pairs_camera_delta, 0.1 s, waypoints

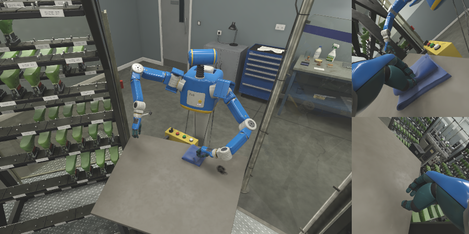R -288 135 1478, 0 80 60, -30 57 -77, 25, tips 16 27 124, 21 67 126, 4 67 125. L 184 287 1436, -36 60 72, 78 62 -13, 1, tips 15 -40 123, 21 -57 125, 4 -57 124. Base. Camera 1116, 0 -81 -59

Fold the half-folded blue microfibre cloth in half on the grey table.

R: position x=+0 y=+0 z=+0 grip=+1 thumb thumb_x=+0 thumb_y=+0 thumb_z=+0 index index_x=+0 index_y=+1 index_z=+0 | L: position x=+0 y=+0 z=+1 rotation rx=-0.1 ry=+0.0 rz=-0.1 grip=+24 thumb thumb_x=+0 thumb_y=+14 thumb_z=+1 index index_x=+0 index_y=-11 index_z=+0 middle middle_x=+0 middle_y=-11 middle_z=+1 | base forward=+0 left=+0 turn_left=+0.0
